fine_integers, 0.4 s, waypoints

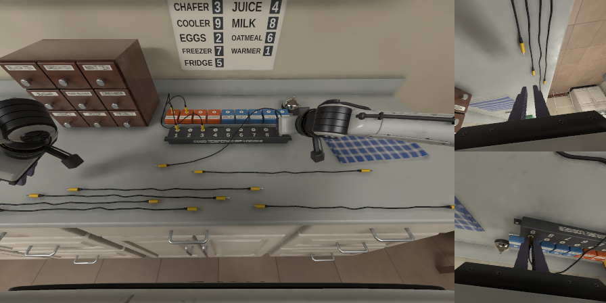R 593 -197 58, 72 7 -69, -9 100 0, 8. L 368 534 85, -1 71 -71, -100 -1 0, 17. Base. Head 0 50. Camera 146 0 450, 64 0 -77, 0 -100 0
59332,-19716,5775,-1092,23289,481,849,36768,53449,8538,-17722,17492,7315,1671,0,0,0,-14,8729

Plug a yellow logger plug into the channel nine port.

59244,-19820,5590,-1091,23470,492,2348,36858,53433,8523,-17720,17499,7332,1671,-8,2,0,-8,8723
